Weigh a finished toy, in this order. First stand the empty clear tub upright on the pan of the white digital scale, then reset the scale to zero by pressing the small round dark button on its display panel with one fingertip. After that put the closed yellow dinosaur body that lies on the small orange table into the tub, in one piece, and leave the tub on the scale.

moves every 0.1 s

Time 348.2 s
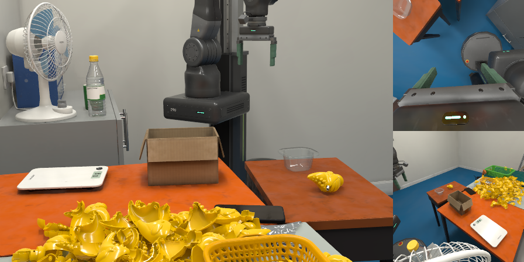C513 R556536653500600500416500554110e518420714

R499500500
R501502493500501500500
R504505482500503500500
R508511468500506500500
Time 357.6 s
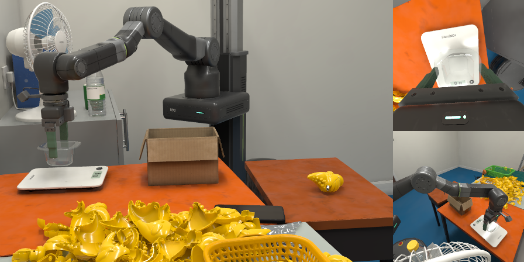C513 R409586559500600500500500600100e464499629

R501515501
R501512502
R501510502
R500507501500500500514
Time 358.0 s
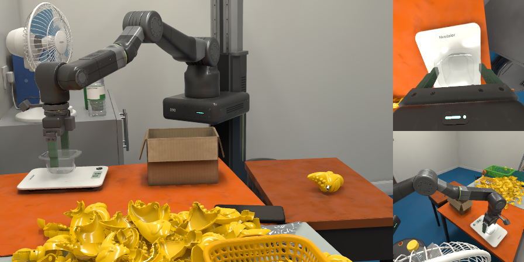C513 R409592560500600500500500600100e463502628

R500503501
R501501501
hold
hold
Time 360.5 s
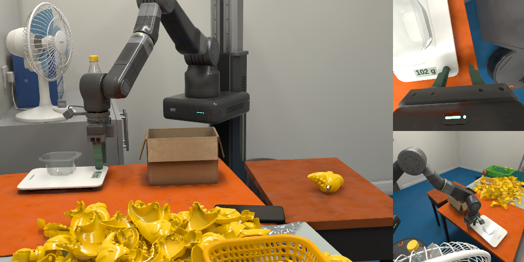C513 R433601578500600499500501600049e474479632

R501491500
R504478500
R511463497
R519455495500500500517
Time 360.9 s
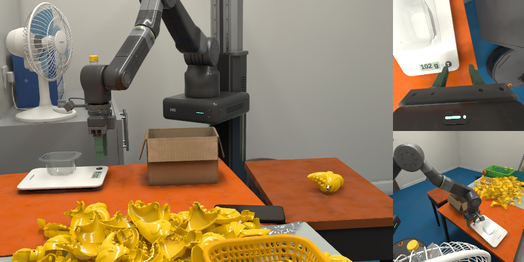C513 R435592577500600500500500600050e476473635

R527454492499499499500
R533457490498498497500
R538463487498497496500
R542469486497497495500
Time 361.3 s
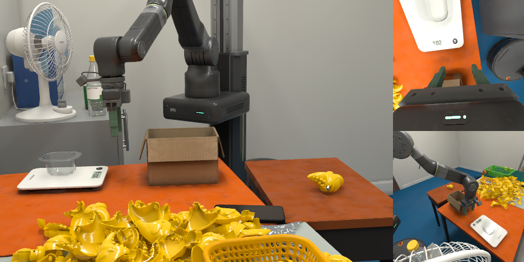C513 R449574572503600497498503600067e485462640

R546474485497496494500
R548476486496496494500
R549480486496496493500
R550484486496496493500
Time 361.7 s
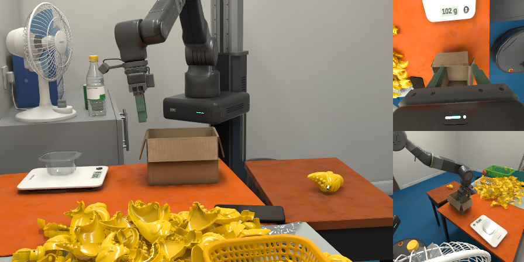C513 R467565566511599493493508599067e494456642

R552488484496495493500
R554490483495495492500
R554493484495495492500
R554496485496495492500
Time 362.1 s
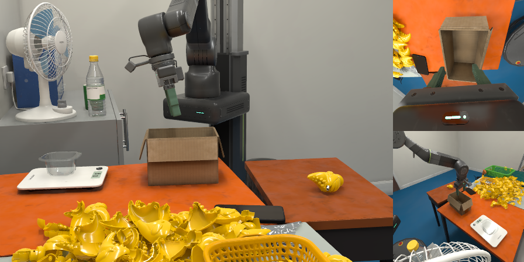C513 R493560558524596487487516598067e503455642

R554498485496495492500
R552499484495495491500
R551502485496495491500
R551505485496495492500
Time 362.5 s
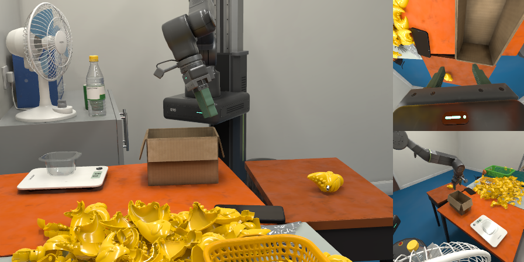C513 R516560550536592484482524595067e510458639

R552508486496496492500
R553509487496496492500
R553511486497496493500
R552512485497496493500
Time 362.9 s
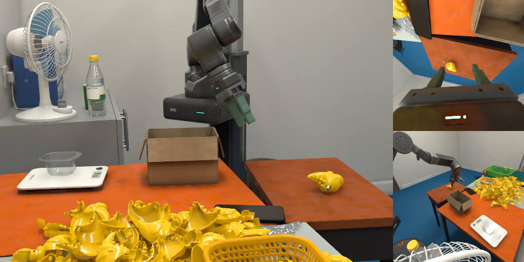C513 R540565544547587482478531593067e519465634

R550515484497496494500
R548518484497497494500
R546522485498498495500
R544525486498498496500
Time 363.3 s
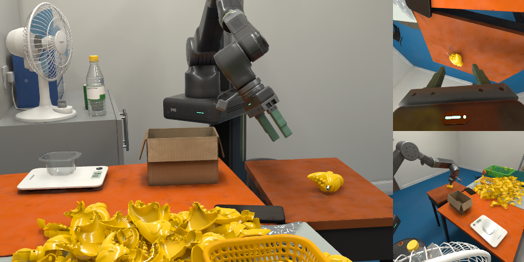C513 R561573536555582482477535591067e528477628

R540529489
R534532493
R523528495
R513521496
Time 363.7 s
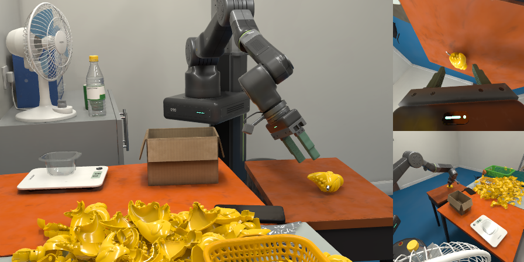C513 R576587532556581482476536590067e536490623

R506510499
R502502501
hold
hold
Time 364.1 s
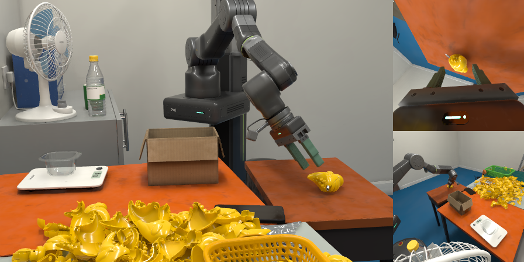C513 R578590531556581482476537590067e537493622

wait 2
R506506498
R513514495
R515517495
R512515496499500499497
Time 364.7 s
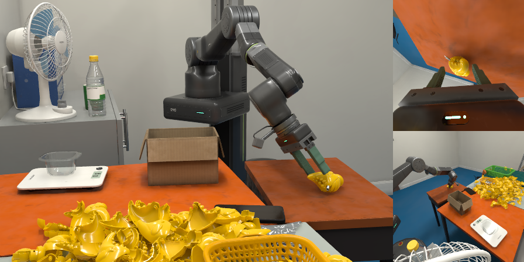C513 R582595529556581482476537590067e539500621

R510513498
R509511499500501500500
R505505499
R501501500500500500497
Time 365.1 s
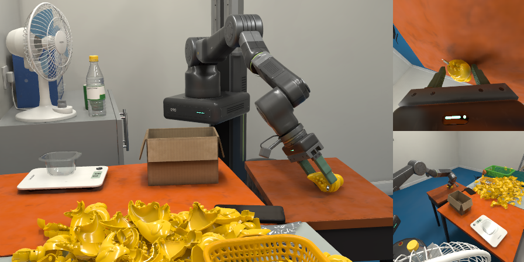C513 R586600528556581482477537590064e542505620

R499498501
R500498501500500500497
R500498501
R500499501499500500497
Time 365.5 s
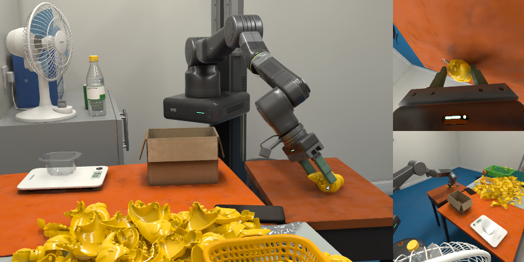C513 R586600528556581482477537590058e542506620

hold
R499499501500500500497
hold
hold
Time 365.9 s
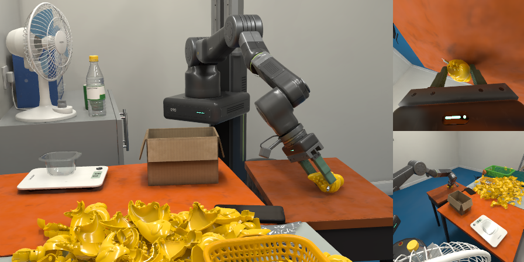C513 R585600528556580481477537590055e541505620

hold
hold
R500492502
R499483502
R497472502
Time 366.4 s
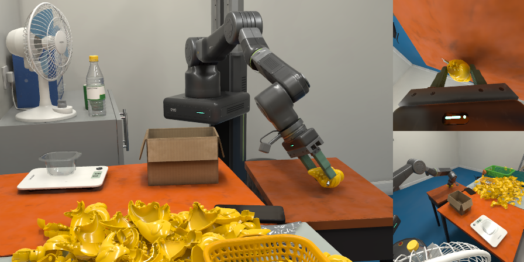C513 R585595528556580481477537590055e541503621

R495467502
R494468501
R495476501
R497488501
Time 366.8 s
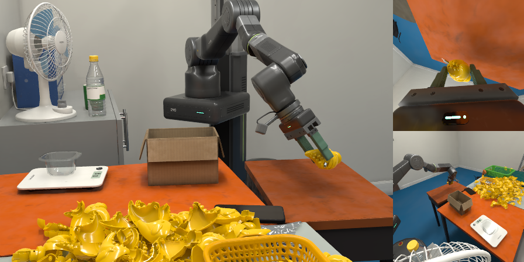C513 R583584528556580481477537590055e540494623

R499495501
hold
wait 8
R491491503
R480484504
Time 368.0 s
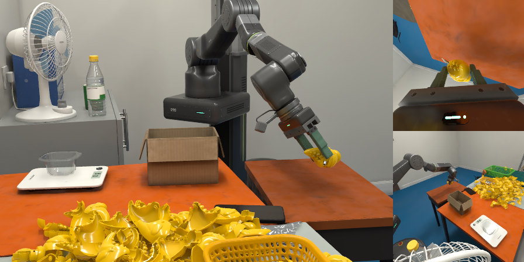C513 R583583529556581482477537590055e539492623

R468477506499502502500
R460475509499504504500
R455473509500506506500
R452476508500508508500
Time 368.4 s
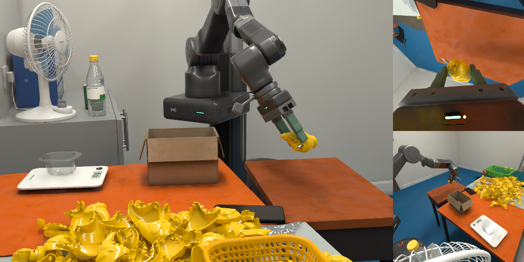C513 R565572531551583478480537591055e531479627

R451479508500510510500
R450480510500511511500
R448481509500511512500
R446482508500512513500
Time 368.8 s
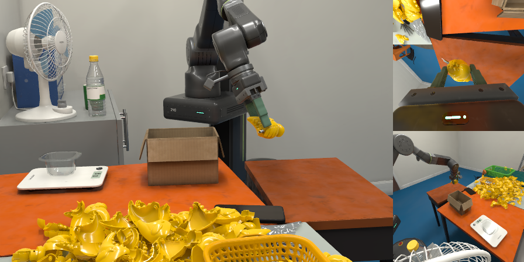C513 R546565535536589472488535593055e525466634

R445483509501513513500
R446482509501513514500
R445484509501514514500
R444486508502515515500
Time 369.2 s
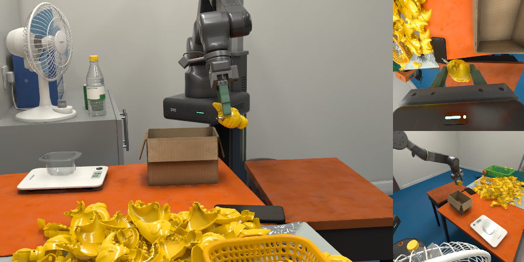C513 R520557539510594468501532595055e521458639

R444488509503515515500
R445490510503515515500
R444490510504515515500
R444490510504515514500
